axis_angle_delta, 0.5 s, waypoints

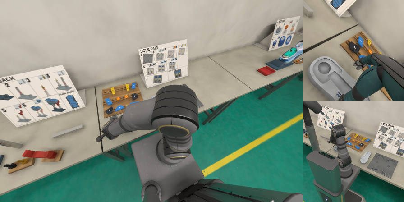R 310 236 44, 0 1 -100, 100 -2 0, 81, tips 12 -8 104, 18 88 105, 3 88 106. Base. Head -23 54. Camera 6 131 642, 54 -23 -81, -39 -92 0

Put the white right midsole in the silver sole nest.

position: -0.4 0.0 -2.9; rotation: -0.26 -0.05 -0.96 0.3; thumb: 0.0 -0.2 -0.1; index: 0.0 0.1 0.0; middle: 0.0 0.1 0.0
base: 0.0 0.0 0.0
